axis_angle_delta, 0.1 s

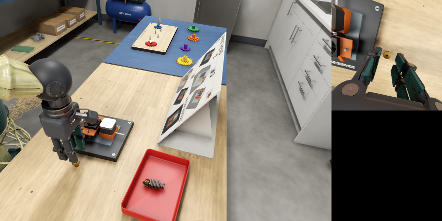R 664 5 74, 0 0 -100, 22 -98 0, 33. Camera 1025 -255 573, -26 71 -65, 91 41 8

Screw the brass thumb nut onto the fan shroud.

position: 0.0 0.0 -1.7; rotation: -0.90 -0.33 -0.27 0.1
